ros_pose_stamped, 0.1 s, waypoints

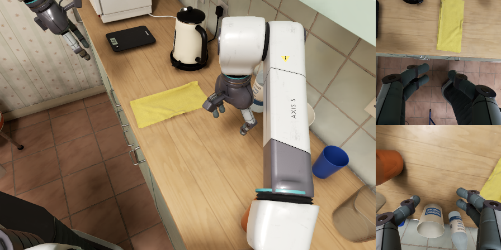R 487 -503 240, 11 -9 -99, 52 86 -2, 66, tips 0 -42 146, 12 40 147, -12 41 147. L 568 -40 280, 24 -24 -94, -71 -71 0, 33, tips 0 26 146, 12 -24 146, -12 -24 146. Camera 88 -501 700, 59 16 -79, 31 -95 3
right_pose: {position: {x: 0.4872, y: -0.5034, z: 0.2396}, orientation: {x: 0.268, y: 0.961, z: -0.029, w: 0.063}}
right_gripper: {position: 0.0656}
right_thumb: {thumb_x: 0.0000, thumb_y: -0.0421, thumb_z: 0.1458}
right_index: {index_x: 0.0115, index_y: 0.0405, index_z: 0.1468}
right_middle: {middle_x: -0.0115, middle_y: 0.0407, middle_z: 0.1468}
left_pose: {position: {x: 0.5681, y: -0.0404, z: 0.2800}, orientation: {x: 0.910, y: -0.377, z: 0.159, w: 0.065}}
left_gripper: {position: 0.0331}
left_thumb: {thumb_x: 0.0000, thumb_y: 0.0259, thumb_z: 0.1457}
left_index: {index_x: 0.0115, index_y: -0.0243, index_z: 0.1464}
left_middle: {middle_x: -0.0115, middle_y: -0.0245, middle_z: 0.1465}

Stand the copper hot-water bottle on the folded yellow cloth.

right_pose: {position: {x: 0.4168, y: -0.5786, z: 0.2396}, orientation: {x: 0.285, y: 0.957, z: -0.032, w: 0.053}}
right_gripper: {position: 0.0660}
right_thumb: {thumb_x: 0.0000, thumb_y: -0.0424, thumb_z: 0.1458}
right_index: {index_x: 0.0115, index_y: 0.0403, index_z: 0.1468}
right_middle: {middle_x: -0.0115, middle_y: 0.0402, middle_z: 0.1468}
left_pose: {position: {x: 0.5674, y: -0.0409, z: 0.2807}, orientation: {x: 0.910, y: -0.377, z: 0.159, w: 0.064}}
left_gripper: {position: 0.0336}
left_thumb: {thumb_x: 0.0000, thumb_y: 0.0260, thumb_z: 0.1457}
left_index: {index_x: 0.0115, index_y: -0.0251, index_z: 0.1461}
left_middle: {middle_x: -0.0115, middle_y: -0.0243, middle_z: 0.1464}
